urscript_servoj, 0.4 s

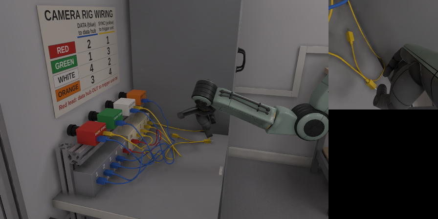R joints -26 21 89 -48 -111 54, 585 83 48, -21 -26 -94, 62 -78 7, 10, tips 22 35 129, 23 77 131, 8 52 89, -13 48 79. Torso joints 631. Camera 197 963 512, 53 -77 -36, -83 -56 0
servoj([-0.4559, 0.3699, 1.5562, -0.8387, -1.9299, 0.9427])
rq_move(232)
set_thumb([0.022, 0.035, 0.129])
set_index([0.023, 0.077, 0.131])
set_middle([0.008, 0.052, 0.089])
set_ring([-0.013, 0.048, 0.079])
set_torso([0.631])

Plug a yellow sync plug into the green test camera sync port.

servoj([-0.4423, 0.3571, 1.4632, -0.8018, -1.8562, 1.0444])
rq_move(240)
set_thumb([0.022, 0.038, 0.128])
set_index([0.023, 0.073, 0.130])
set_middle([0.008, 0.053, 0.089])
set_ring([-0.014, 0.048, 0.079])
